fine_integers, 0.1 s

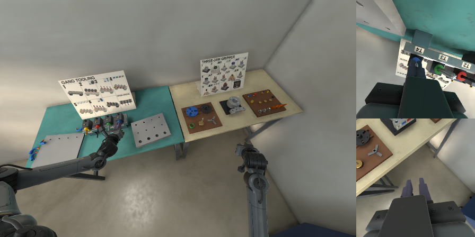R 530 -295 983, 60 -11 -79, -4 -99 11, 20. L 479 503 957, 84 37 -40, -46 88 -14, 5. Base. Head 15 60. Camera 224 17 1675, 49 13 -86, 26 -97 0
52952,-29510,98303,28650,-31,9687,2032,47886,50266,95673,-5602,19067,1716,464,0,0,0,2603,10387

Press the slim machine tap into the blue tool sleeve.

53140,-29411,98378,28650,-36,9710,2032,48343,50490,96059,-5516,18962,1702,0,8,-6,-3,2594,10389
